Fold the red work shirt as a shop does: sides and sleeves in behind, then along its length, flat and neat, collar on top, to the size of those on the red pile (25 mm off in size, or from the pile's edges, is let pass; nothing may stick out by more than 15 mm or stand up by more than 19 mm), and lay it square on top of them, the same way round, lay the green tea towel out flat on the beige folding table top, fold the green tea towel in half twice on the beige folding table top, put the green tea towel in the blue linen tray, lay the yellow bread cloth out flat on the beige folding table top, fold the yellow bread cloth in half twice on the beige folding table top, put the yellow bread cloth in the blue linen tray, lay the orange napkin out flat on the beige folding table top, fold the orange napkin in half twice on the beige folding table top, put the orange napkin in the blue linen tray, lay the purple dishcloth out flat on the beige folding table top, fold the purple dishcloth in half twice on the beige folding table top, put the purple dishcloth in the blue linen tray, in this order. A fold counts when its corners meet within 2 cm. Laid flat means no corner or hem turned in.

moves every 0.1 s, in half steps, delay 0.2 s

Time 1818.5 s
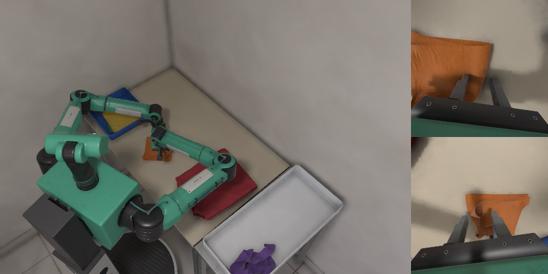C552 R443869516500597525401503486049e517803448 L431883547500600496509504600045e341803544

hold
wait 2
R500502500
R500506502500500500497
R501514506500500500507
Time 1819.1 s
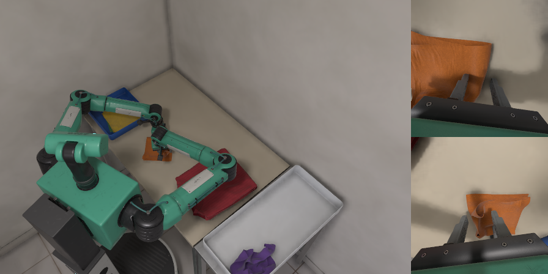C552 R443869515500597526401503486049e518803447 L431883547500600496509504600045e341803544

R499518510500500500505
R499522510
R499522508500500500490
R501522506500500500495
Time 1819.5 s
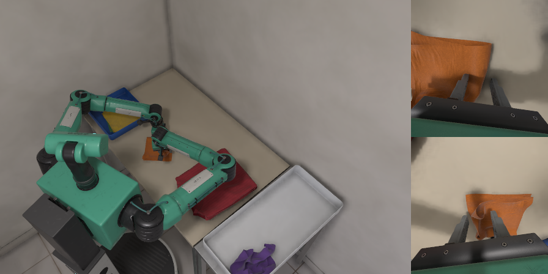C552 R443872517500597525401503486045e517804448 L431883547500600496509504600045e341803544

R501520504
R500514502
R498510500
hold
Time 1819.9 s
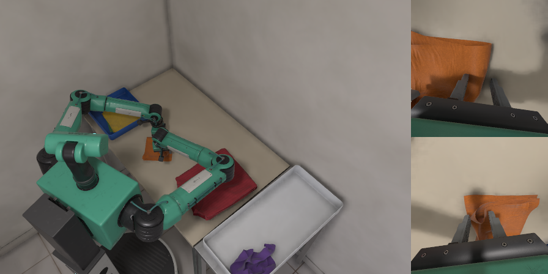C552 R443877519500597525401503487038e516807449 L431883547500600496509504600045e341803544

hold
R502498498500500500503
hold
R500500500500500500495
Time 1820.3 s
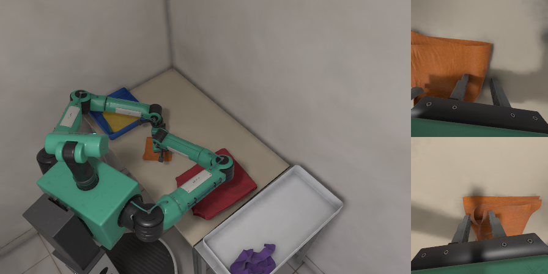C552 R443878519500597525401503486038e515808449 L431883547500600496509504600045e341803544

R500500500
hold
hold
R500498498500500502464
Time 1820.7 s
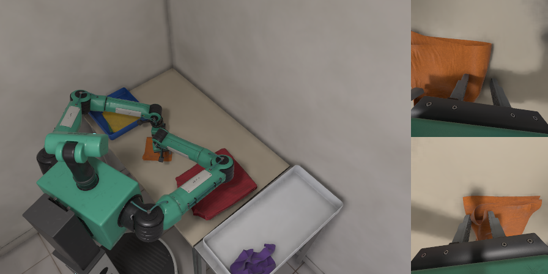C552 R443878519500597525401503486036e515808449 L431883547500600496509504600045e341803544

hold
hold
hold
hold
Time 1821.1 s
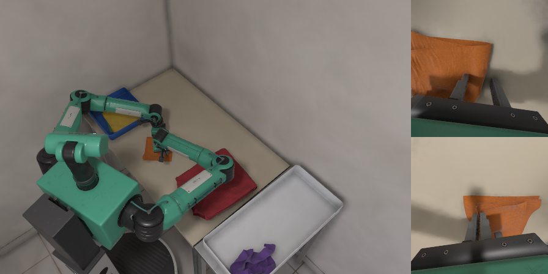C552 R443878519499597525401502486002e515808448 L431883547500600496509504600045e341803544

hold
R502500498
R503500495
R505498493
R507496491
R509494489
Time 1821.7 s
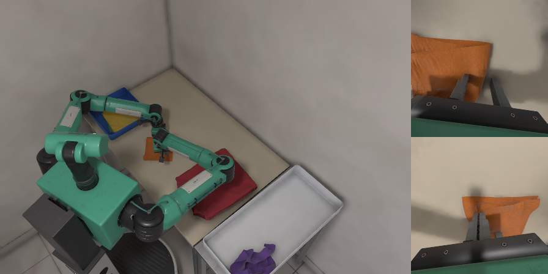C552 R443878518499597525401502486002e516808448 L431883547500600496509504600045e341803544

R509496489
R511496488
R513498488502502502500
R513498490505506509500
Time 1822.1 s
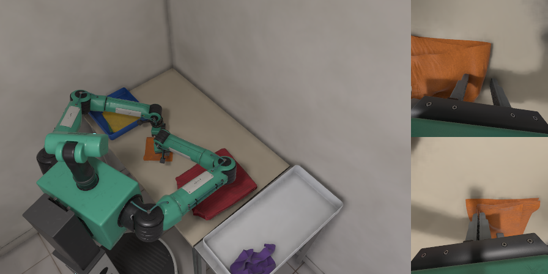C552 R445877516499597525401502486002e517807446 L431883547500600496509504600045e341803544

R513502492506510515500
R513502492506510515500
R511502494506508513500
R509502495503506510500
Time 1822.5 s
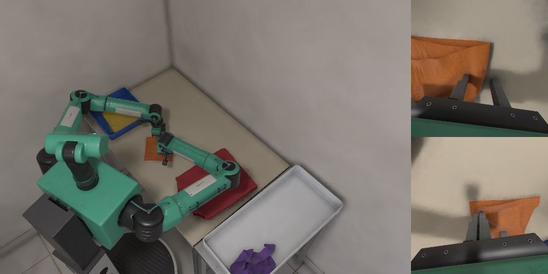C552 R447877515493595529400495491002e521809442 L431883547500600496508504600045e341803544

R505502495501504506500
hold
hold
R504500497500502498515
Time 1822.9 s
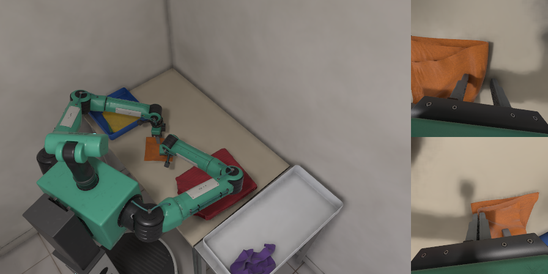C552 R449878515488594532401489494002e525811437 L431883547500600496508504600046e341803544

R508500499500502498514
R512498502500500500500
R515496504498498500506
R516490502498498498500
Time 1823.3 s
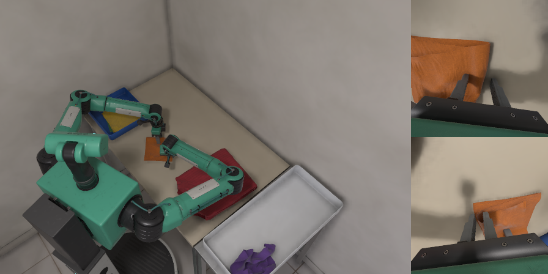C552 R450878514489594532401490495016e525811436 L431883547500600496508504600045e341803544

R514482500497496494507
R512478498496494488500
R508478497494492485506
R499476496492490485500
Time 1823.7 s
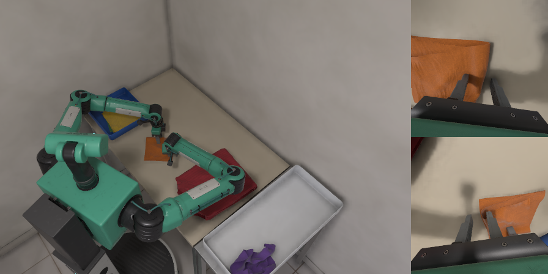C552 R453875515490595530401492493029e526809436 L431883547500600496508504600045e341803544

R493478495492492487500
R487480494493498491500
R481486493494502497504
R475488493494504501500
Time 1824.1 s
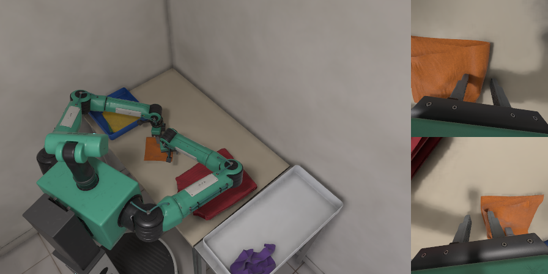C552 R453871514498597525401502487035e524804440 L431883547500600496508504600045e341803544

R471492494494506501500
R471494494492506501500
R469494494492506501504
R469492494494506501500
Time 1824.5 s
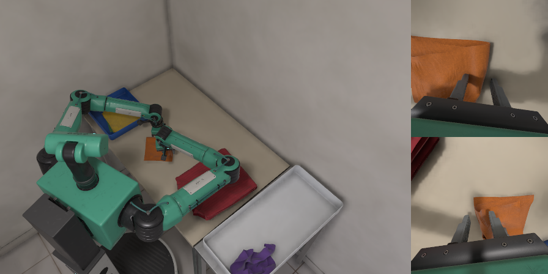C552 R447869513500598521400502491039e521802444 L431883547500600496508504600045e341803544

R469492494494506501500
R473494494494504501500
R477496495496504501500
R483496496496502501500
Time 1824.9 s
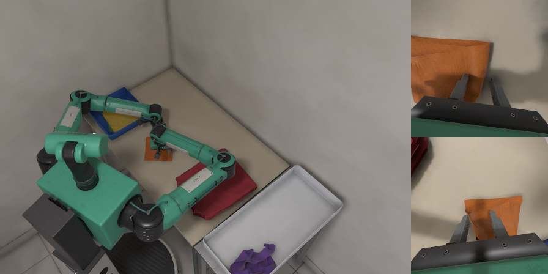C552 R441868512500599516400501495043e516802449 L431883547500600496508504600045e341803544

R490496497498502500504
hold
hold
hold
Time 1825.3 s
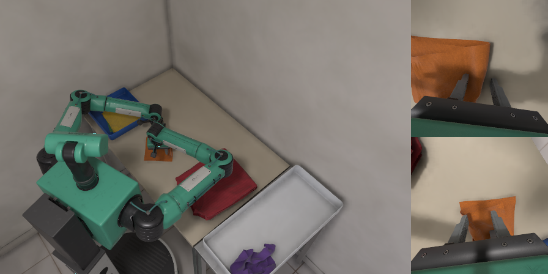C552 R438867511500599514400500497047e514802451 L431883547500600496508504600045e341803544

hold
hold
R500500498500500500503
hold
R500500498500500500494
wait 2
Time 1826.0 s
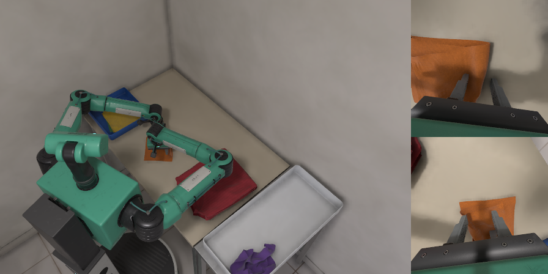C552 R438867511500599514400500497050e514802451 L431883547500600496508504600045e341803544

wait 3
R498500500
R494502501
R488506502502500500500
R482510500504500501500
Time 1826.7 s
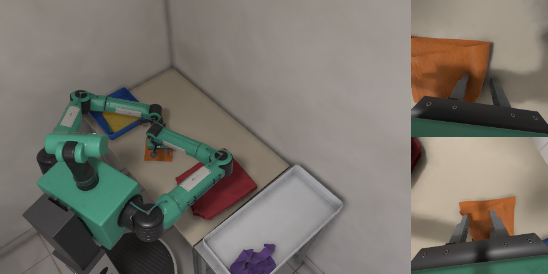C552 R437867512500599514400500497044e513802452 L431883547500600496508504600045e341803544

R476512501506500501500
R474514504506500499500
R472516504506500499500
R472518504506500501500
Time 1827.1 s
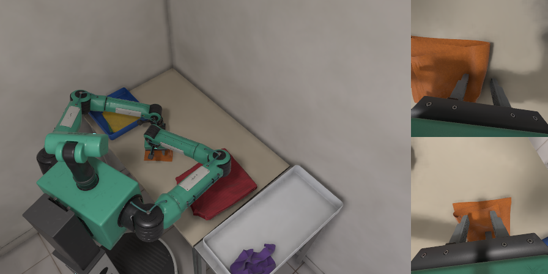C552 R434870512499599517400500496044e512804453 L431883547500600496508504600045e341803544

R475518505506500501500
R477520507506500501500
R481522509504500499500
R485524508
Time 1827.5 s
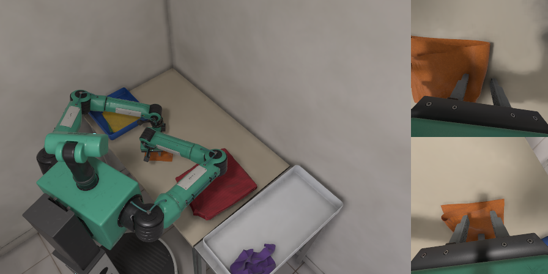C552 R427874514499598521400500497044e507807456 L431883547500600496508504600045e341803544

R489522508
R495522507
R497516505
R498508502
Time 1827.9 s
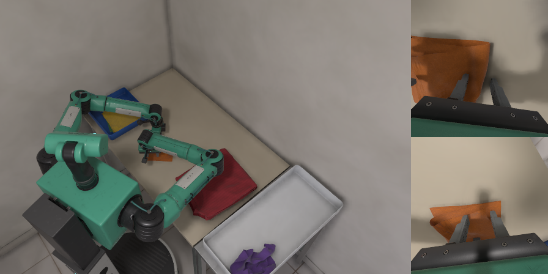C552 R425879516500598522400500497044e504810458 L431883547500600496509504600045e341803544

hold
R500500498
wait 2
R500500500
R500502502500500502500
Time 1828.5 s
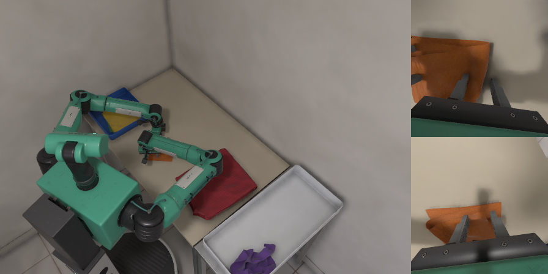C552 R425881516500598522400500496044e504811458 L431883547500600496509504600045e341803544

R501504504
R500504502
hold
hold
hold
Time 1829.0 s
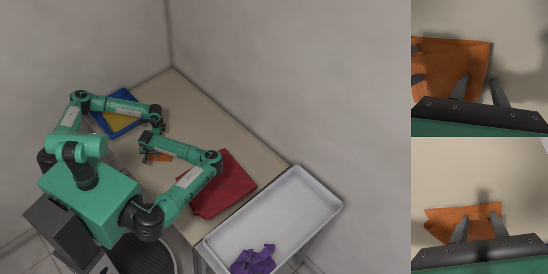C552 R425882517499598522400500496044e503811458 L431883547500600496508504600045e341803544

R500500500500500500497
R502500500500500500496
hold
hold
R502498498500500502497
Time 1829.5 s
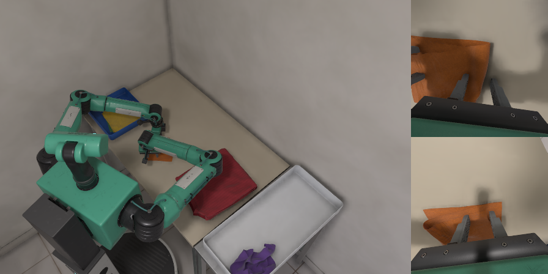C552 R425882517499598522400500496040e503811458 L431883547500600496509504600045e341803544

hold
R504500499500500500497
R506500499
R506500499500500500496
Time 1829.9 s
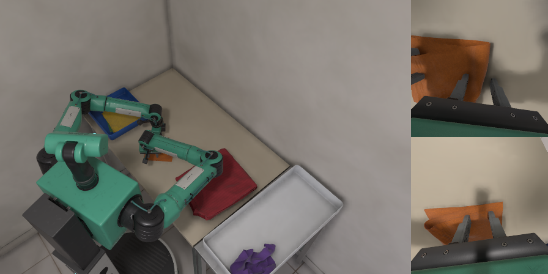C552 R425882517498597522400499496034e504811457 L431883547500600496509504600045e341803544

R506498499
R506498499500500500495
R508498499
R506500499500500502495
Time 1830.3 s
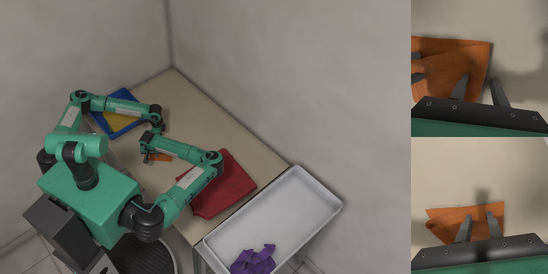C552 R426882517498598522400499496025e505811457 L431883547500600496509504600045e341803544

R506500499
R506500499500500500497
R506498499500500500500
hold
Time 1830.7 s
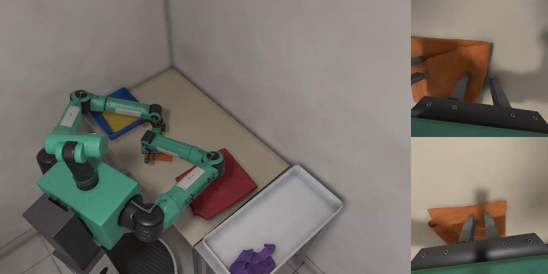C552 R427882517497597522400498496020e506811456 L431883547500600496509504600045e341803544

hold
R500500498500500500497
R500500498500500500508
R502500498
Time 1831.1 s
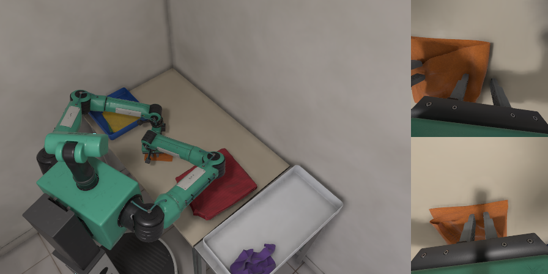C552 R428881517497598522400498496017e506811456 L431883547500600496509504600045e341803544

hold
hold
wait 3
R500496500500500500504
R498494500500500500503
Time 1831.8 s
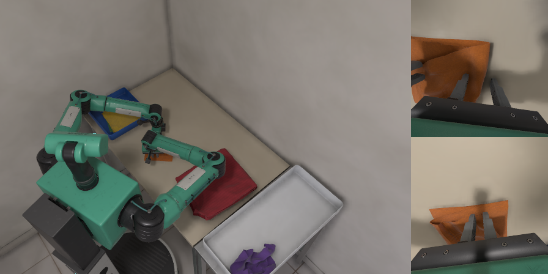C552 R428882517497598522400498496015e506811456 L431883547500600496509504600045e341803544

R498492498500500498500
R498490498500500498507
R502488502502500498500
R506488503502500498520
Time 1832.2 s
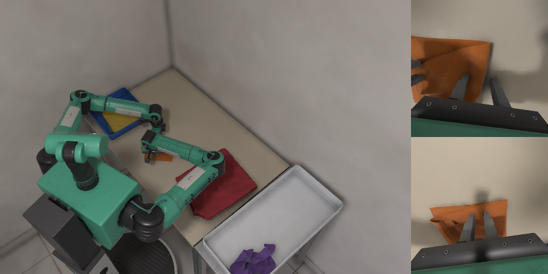C552 R428881517498598522400499496018e506811456 L431883547500600496508504600045e341803544

R508492503
R508498503500500500503
R510502503
R510504503500500502500
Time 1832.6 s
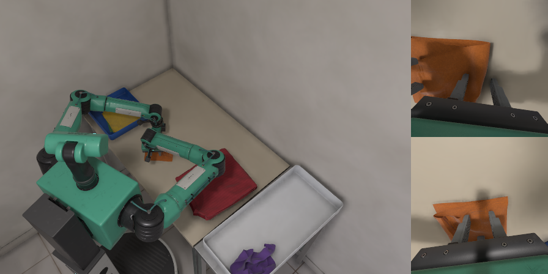C552 R429879518499597522400500496041e506809456 L431883547500600496509504600045e341803544

R506508501
R502510500499500504500
R500508498
R500506500
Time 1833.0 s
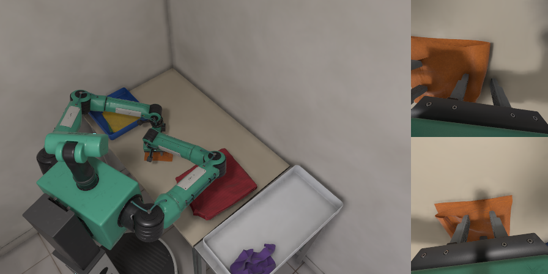C552 R430880518498597522400499496041e507810455 L431883547500600496508504600045e341803544

hold
hold
R502498498
hold
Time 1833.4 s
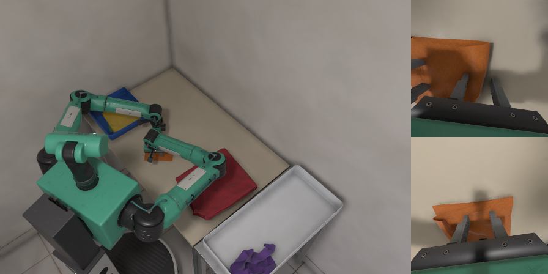C552 R430881519497598522400498496041e507811455 L431883547500600496509504600045e341803544

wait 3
R500502500
hold
R500504500
R500504500
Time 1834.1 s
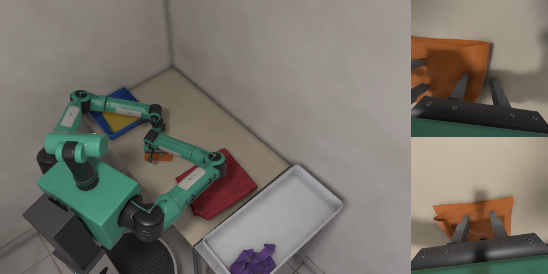C552 R430881519497598522400498496041e507811455 L431883547500600496509504600045e341803544

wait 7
R500504500502500500497
R502504500
R504504497502500500495
R504502497
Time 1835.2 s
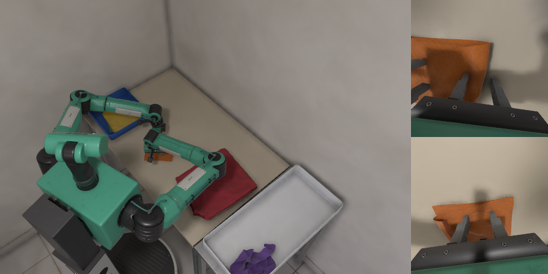C552 R430882519497597522400498497040e507811455 L431883547500600496509504600045e341803544

R504502499500500502496
R506504499
R506504499500500500497
R506504497500500500500
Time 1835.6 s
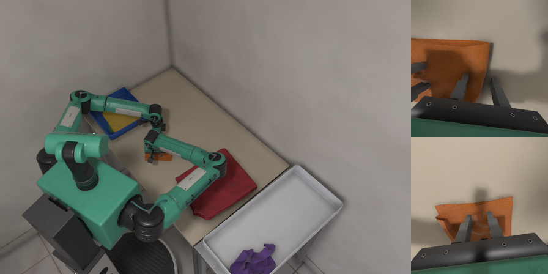C552 R431882519497597523400498496031e508811454 L431883547500600496509504600045e341803544

R506504497500500500497
hold
R506504499500500500496
hold
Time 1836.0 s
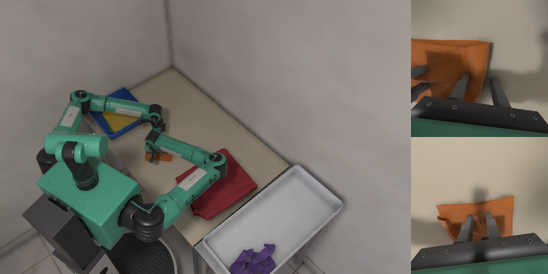C552 R432882519497597523400498496025e508811454 L431883547500600496509504600045e341803544

R506502497500500502497
R506504497
R504504497498500502497
R504504499
